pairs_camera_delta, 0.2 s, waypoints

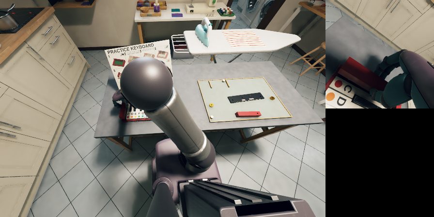R -253 -17 696, 1 53 85, -100 4 -1, 24, tips 16 28 124, 24 67 125, 7 66 126, -10 43 56, -22 41 51. Base. Head -4 60. Camera 666, 0 -50 -87

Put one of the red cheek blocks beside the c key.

position x=+1 y=+2 z=+3 rotation rx=+0.0 ry=-0.4 rz=-1.0 grip=-15 thumb thumb_x=+1 thumb_y=+17 thumb_z=-5 index index_x=-1 index_y=-9 index_z=-3 middle middle_x=-1 middle_y=-9 middle_z=-4 ring ring_x=+0 ring_y=+0 ring_z=+0 little little_x=+1 little_y=-1 little_z=+1
